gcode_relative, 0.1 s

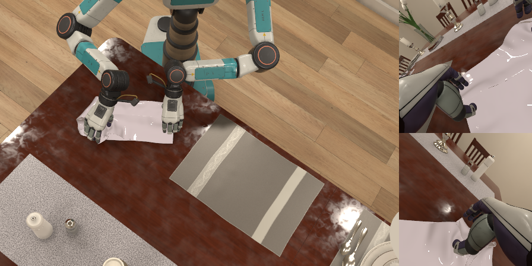R 508 -383 32, 4 -4 -100, 77 -64 5, 60, tips 15 10 122, 21 84 123, 4 84 123, -13 85 120, -28 86 105. L 493 -149 19, -1 0 -100, -98 17 1, 45, tips 15 -17 122, 21 -77 123, 4 -77 123, -12 -78 120, -28 -79 107. Camera 1191 -333 1557, -38 18 -91, 17 98 12

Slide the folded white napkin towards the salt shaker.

T1 G91 G1 X-0.7 Y0.5 Z-0.2 A0.0 B0.0 C0.0 S49.3
T1 M100 (thumb) 0.0 1.0 0.0
T1 M100 (index) 0.0 -1.1 0.0
T1 M100 (middle) 0.0 -1.0 0.0
T1 M100 (ring) 0.0 -1.0 0.0
T1 M100 (little) 0.0 -1.0 0.0
T2 G91 G1 X0.0 Y0.0 Z0.0 A0.0 B0.0 C0.0 S35.5
T2 M100 (thumb) 0.0 -1.0 0.0
T2 M100 (index) 0.0 1.0 0.0
T2 M100 (ring) 0.0 1.5 0.0
T2 M100 (little) -0.1 1.4 0.2
